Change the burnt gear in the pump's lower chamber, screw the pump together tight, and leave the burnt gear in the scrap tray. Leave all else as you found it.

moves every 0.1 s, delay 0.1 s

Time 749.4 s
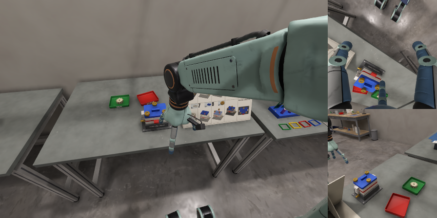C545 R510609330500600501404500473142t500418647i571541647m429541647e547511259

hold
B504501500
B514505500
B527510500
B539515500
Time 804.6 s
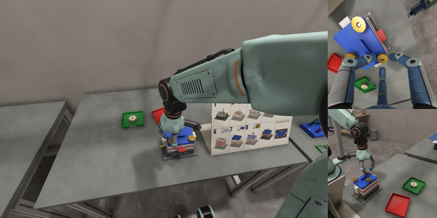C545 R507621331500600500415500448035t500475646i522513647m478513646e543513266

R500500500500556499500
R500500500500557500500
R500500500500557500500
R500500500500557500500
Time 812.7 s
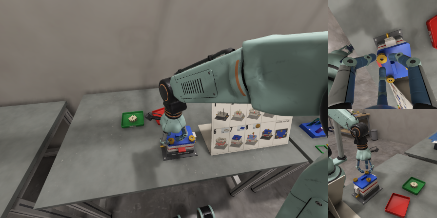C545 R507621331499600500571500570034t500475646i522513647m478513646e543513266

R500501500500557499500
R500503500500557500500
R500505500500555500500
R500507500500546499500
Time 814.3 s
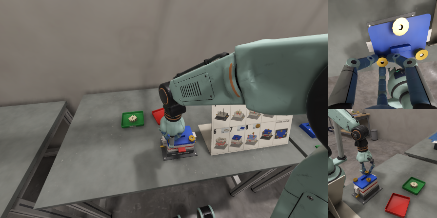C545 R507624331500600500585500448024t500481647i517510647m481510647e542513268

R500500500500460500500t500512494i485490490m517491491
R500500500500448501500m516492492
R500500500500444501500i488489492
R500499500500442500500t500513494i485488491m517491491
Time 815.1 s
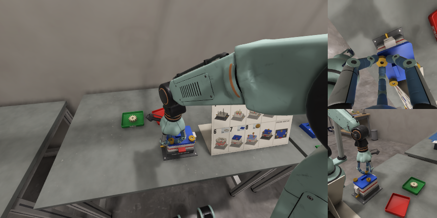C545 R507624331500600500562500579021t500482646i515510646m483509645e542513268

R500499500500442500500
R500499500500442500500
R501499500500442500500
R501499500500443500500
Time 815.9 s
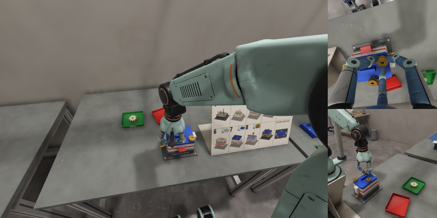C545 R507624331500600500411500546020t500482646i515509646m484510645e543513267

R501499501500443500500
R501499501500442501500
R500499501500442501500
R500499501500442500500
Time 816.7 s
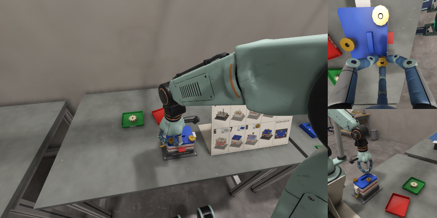C545 R507624331500600500470500404020t500482646i515510646m484510645e542513268

hold
hold
R500499501500502500500t500509496i490492494m510493495
R500499501500504500500t500499500i499500500m501500500
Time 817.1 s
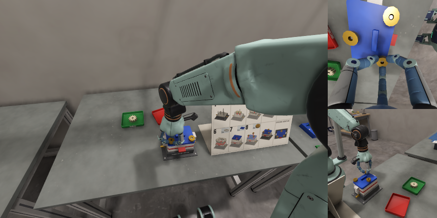C545 R507624331500600500480500402021t500482646i515509646m484510645e542513268

R500497501501508500500t500498500i502501500m498501500
R500495501501515500500t500496500i503502500m497501500
R500493500500532500500t500496500m497501499
R500493500500548500500t500497500
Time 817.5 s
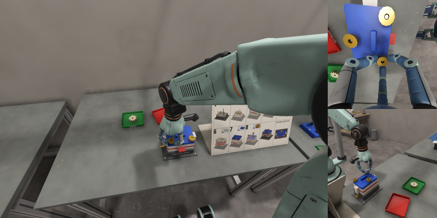C545 R507623331500600501467501405026t500480646i518511646m482512646e543513267

R500496500500555499500t500498500i503501500m498501500
R500499499499557499500t500498500i503501500
R500500500500556500500m499500501
R500500501500556500500m499500501
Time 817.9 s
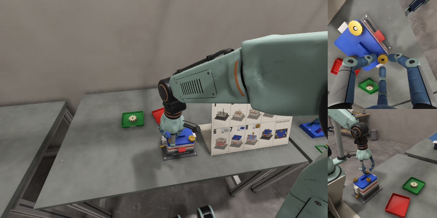C545 R507621331501600500410500457032t500476646i520512646m479512646e543513266

R500500500500557500500t500499501
R500500500500557500500
R500500500500557500500
R500500500500557499500
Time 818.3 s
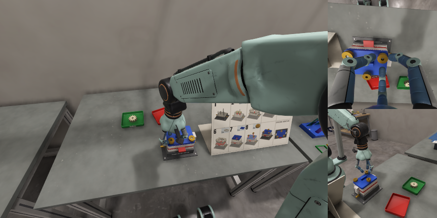C545 R507621331500600500408500540034t500474647i521513646m478512646e543513266

R500500500500556499500
R500500500500556500500
R500500500500556500500
R500500500500556500500
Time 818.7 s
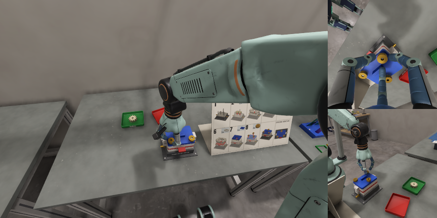C545 R507621331500600500472500596034t500474647i521513646m478512647e543513266

R500500500501557500500
R500500500500555499500
R500500500500557499500
R500500500500557500500
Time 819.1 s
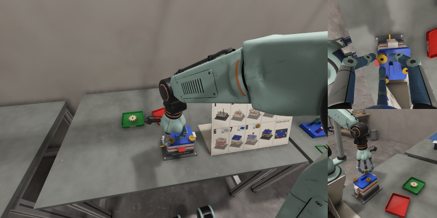C545 R507621331500600500555500584034t500474647i521513646m478512647e543513266

R500500500500556500500
R500500500500556499500
R500503500501556499500
R500505500501554500500
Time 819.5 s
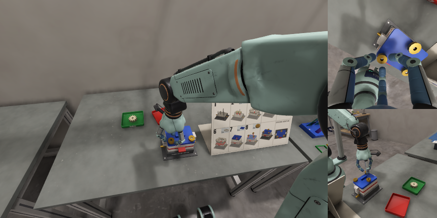C545 R507621331500600500599500512034t500474647i521513646m478512647e543513266

R500506499500546500500
R500507499500535500500
R500505500500520500500
hold
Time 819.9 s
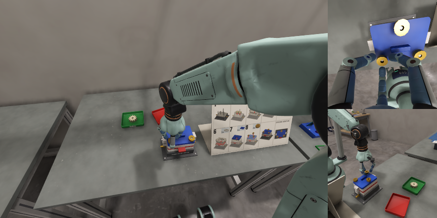C545 R507623331500600500584500446034t500474647i521513646m478512647e543513267

hold
Rt500506500i496498500m504498500
R500500500500499500500
R500500500500498500500t500506499i496498500m504498500
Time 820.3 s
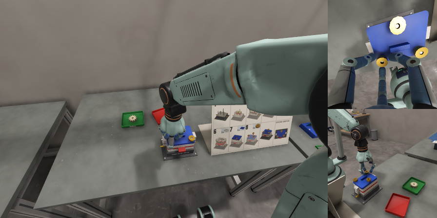C545 R507624331500600500581500441033t500475647i521512646m479512647e542513267

R500500500500497500500t500506500i496497500m504497500
R500500500500495500500t500501499m504497500
R500500500500492500500i496497500m500500499
R500500500500485500500t500505498i496497498m505497498
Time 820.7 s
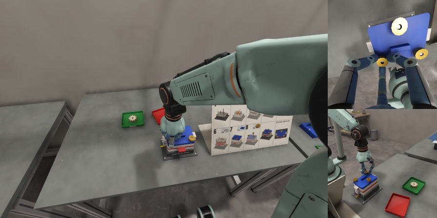C545 R507624331500600500584500446024t500480647i517510647m482510647e542513267

R500500500500475500500t500511496i491494495m511495494
R500500500500462500500t500514494i487492492m516492492
R500500500500452500500
R500500500500447500500t500513494i487491492m516492492
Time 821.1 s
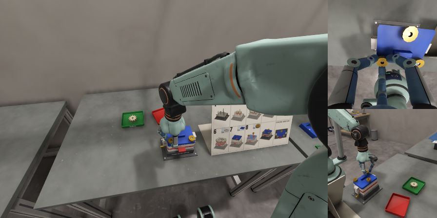C545 R507624331500600500598500481022t500481647i515510646m483509646e542513268

R501500500500447500500t500514494i486490492m517492491
R501500500500446501500
R501499500499446501500
R501499501500445500500
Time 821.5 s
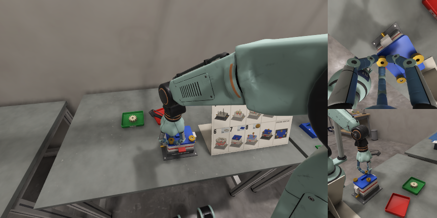C545 R507624331500600500581500558021t500481647i515509646m483509646e543513267

R500500501500446500500
R500500501500447500500
R501500501500445500500
R500499501500445501500
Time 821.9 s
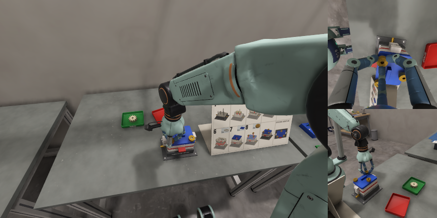C545 R507624331500600500513500599021t500481647i515509646m483509646e542513268

R500499501500446501500
R500500501500446500500
R500500501500445500500
R500499501500447500500
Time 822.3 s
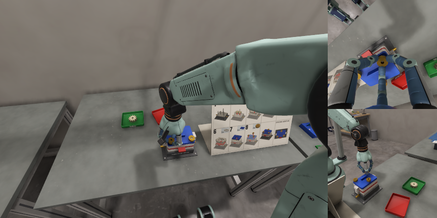C545 R507624331500600500435500576021t500481647i516509646m483509646e542513268

R500499501500447500500i485490491m516493492
R500499501500445501500
R500499501500445501500
R500499501500446500500
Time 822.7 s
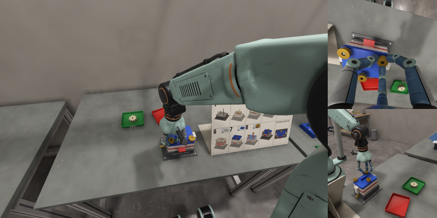C545 R507624331500600500400500504021t500481647i516509646m484509646e542513268

R499499501500446500500
R499499500500446501500
R500499500500446501500
R500499500500445500500
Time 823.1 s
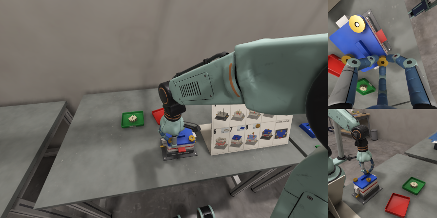C545 R507624331500600500429500430021t500482647i516509646m484509646e542513268

R500499500500447500500
R500499500500447501500
R500499500500450501500
R500499500500469500500i483492490m514489492
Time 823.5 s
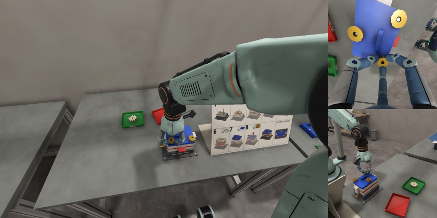C545 R507623331500600500504500400021t500482646i517508646m485511646e542513267

hold
R500500500500499500500t500511495i485494492m512490494
Rt500509496i488495494m510492495
Rt500507497i491496496m508494496
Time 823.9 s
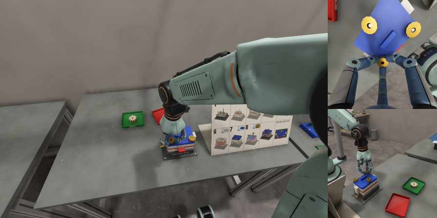C545 R507623331500600500531500405021t500482647i516508646m484510646e543513267

Rt500502499i497498499m503498499
Rt500499500i501499500m500501500
Rt500497500i503501500m498502500
Rt500496500i504502500m496503500
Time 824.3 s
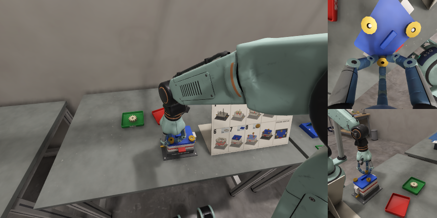C545 R507623331500600500531500405024t500480647i517509646m482511647e542513267

Rt500494499i505503499m495502499
Rt500496500i503502500m497501500
hold
hold
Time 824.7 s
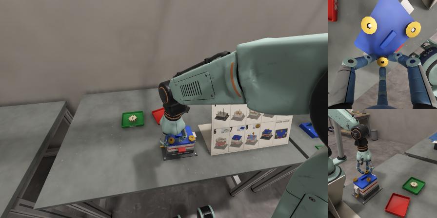C545 R507623331500600500531500405034t500475646i521512646m478513646e542513267

Ri500501501
R500499500
R500494500500502500500
R501490500500508500500
R504492500500527500500
R506495501500545500500
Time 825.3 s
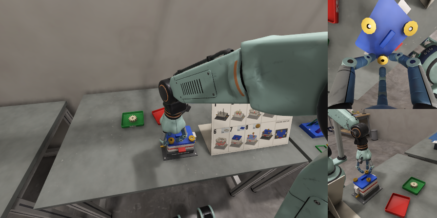C545 R507621331500600500526500403035t500474647i522513647m478513647e543513266

R506498501500552499500
R507499501500554499500
R507500501500555500500
R507500501500555500500
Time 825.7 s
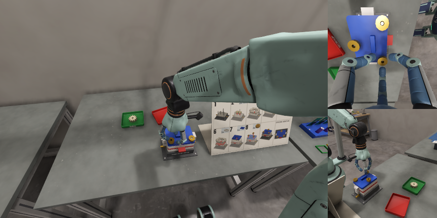C545 R510619331500600500454500411035t500474647i522513647m478513647e544513265

R507500501500554499500
R507500501500554499500
R507501501500554500500
R507501501500555500500
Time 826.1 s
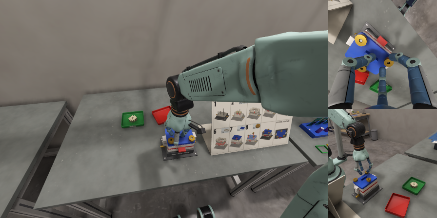C545 R513619332500600500403500475035t500474647i522513647m478513647e545512264

R507500501500554500500
R506500501500555499500
R507500501500555499500
R507500502500555500500
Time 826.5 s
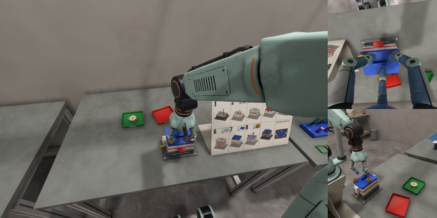C545 R516619332500600500416500555035t500474647i522513647m478513647e545512264

R507500502500555500500
R507500501500555500500
R507500501500553499500
R507499501500554499500
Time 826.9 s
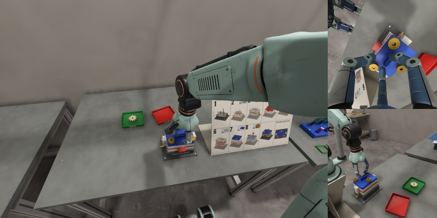C545 R519620333500600500485500599035t500474647i522513647m478513647e545512263

R507500501500555500500
R507500501500554500500
R507500501500555499500
R506500501500554499500
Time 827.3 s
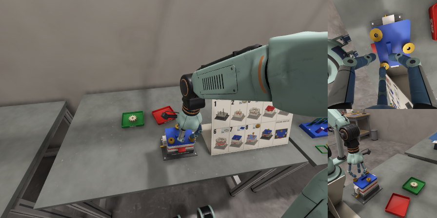C545 R522619333499600500563501577035t500474647i522513647m478513647e546512263

R506500501501555499500
R507500501501553499500
R507500501500554500500
R507500501500555500500
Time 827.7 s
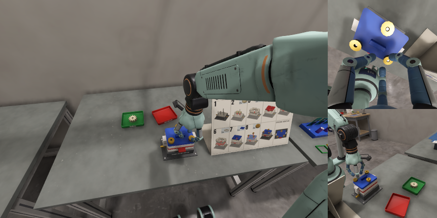C545 R525619334500600500600500506035t500474647i522513647m478513647e546512262

R507500501500555499500
R507501501500553499500
R506504501500546500500
R504508500500537500500
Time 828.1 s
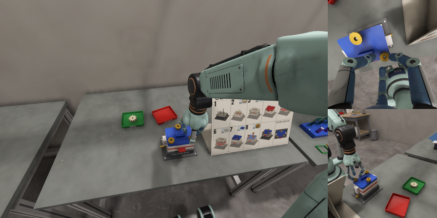C545 R528620334500600500571500430035t500474647i522513647m478513647e546512262

R502512500500522499500
R501513500
R500508500
hold
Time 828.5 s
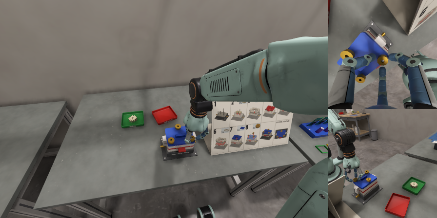C545 R529624335500600500542500409035t500474647i522513647m478513647e545512265

R500500500
hold
Rt500505500i495497500m505497500
hold
R500500500500499500500t500505500i495497500m505497500
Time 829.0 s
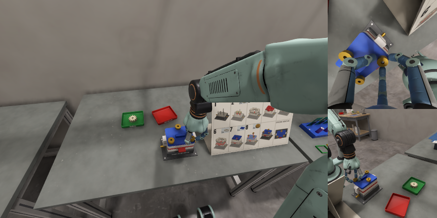C545 R529625335500600500543500410030t500477647i520512647m480512647e545513265

R500500500500498500500t500505500i495497500m505497500
R500500500500497500500t500505500i499499500m501499500
R500500500500496500500t500501500i498498499m502499499
R500500500500493500500t500507496i489493494m511494494
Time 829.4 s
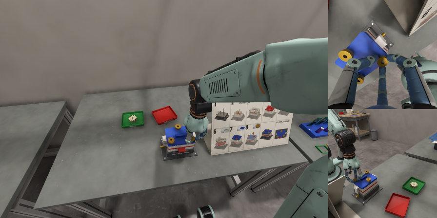C545 R529625335500600500546500411024t500481647i518510648m482510648e545513265

R500501500500485501500t500513493i481488489m520489489
R500500500500475501500t500519490i476485484m525486484
R500499500500461500500t500518491m524487485
R500500500500450500500
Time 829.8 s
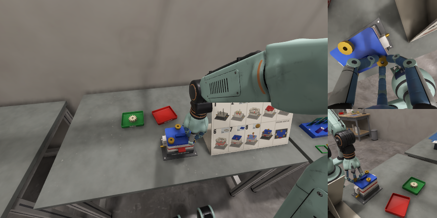C545 R529625334500600500570500429021t500482646i515510646m484509646e545512265

R500499500500445501500i478485486m523487486
R500499500500444501500
R500499500500444500500
R500499500500445500500
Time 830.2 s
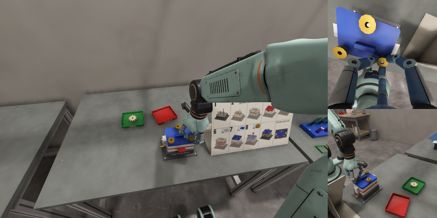C545 R529625334500600500600500505020t500482646i515510646m484509646e545513265

R500499500500445501500
R500499500500444501500
R500499500500445500500
R500499500500444500500
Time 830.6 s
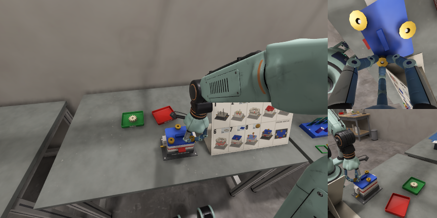C545 R529625334500600500563500578020t500482646i515510646m484509646e545512265

R500499500500445501500
R500499500500445501500i479484486m524488486
R500499500500445500500
R500500500500444500500i482482487m524489486
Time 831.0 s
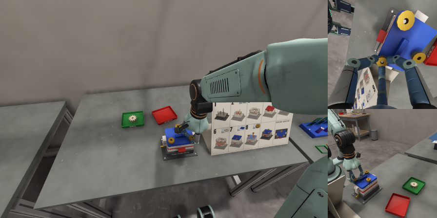C545 R529625335499600500483500599020t500482646i512512646m483508646e545512265

R500500500500444500500i486479488m524490486
R501500500500443499500
R500500500500444499500
R500500500500444500500
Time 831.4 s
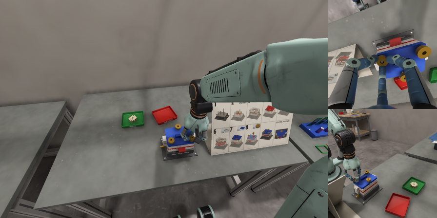C545 R529625335500600500415500553020t500481647i514511646m485509646e546512265

R501500500500443500500
R501500500500445500500t500519490i482481486
R500500500500445500500
R501500500500444500500
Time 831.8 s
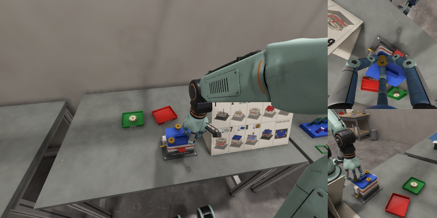C545 R529625335500600500405500470020t500481647i514510646m485510646e546512265

R501500500500445500500i482480486m521489487
R501500500500447500500i482479486m524494487
R501500500500467500500i482478485m524498488
R501500500
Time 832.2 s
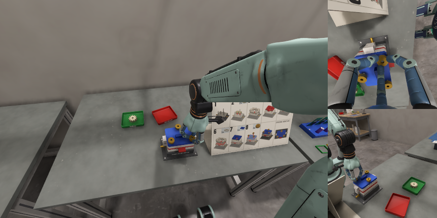C545 R529625334500600500453500412020t500482646i516510647m484505646e546512265

hold
hold
R502500500500501500500t500514493i483487490m516494492
R502500500500503500500t500505498i494495497m506498498
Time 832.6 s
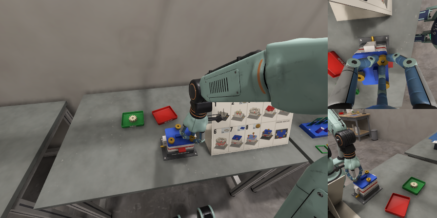C545 R529625335500600500456500410020t500482646i518508647m486507646e546512265

R502498500500508499500t500499500i501500500m499500500
R502495499500516499500t500497500i502501500m497501500
R501492499500533500500t500495500i504502500m496502500
R500490500500548500500t500494499i504503499m495504499
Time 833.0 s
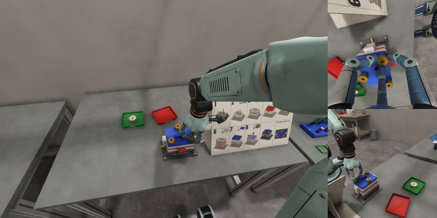C545 R529623334500600500440500420025t500479647i519509647m482508646e546512264

R500493500500556499500t500496500m496504500
R500498500500556499500i501502500
R500500500500557500500
R500500500500556500500
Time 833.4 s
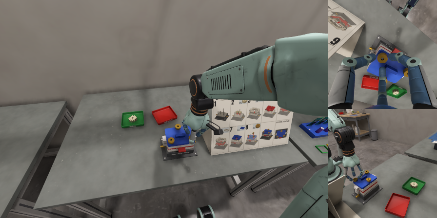C545 R529621334500600500400500491035t500475646i523512647m479512646e546512263

R500500500500556499500
R500500501500556499500
R500500501500556500500
R500500500500556500500
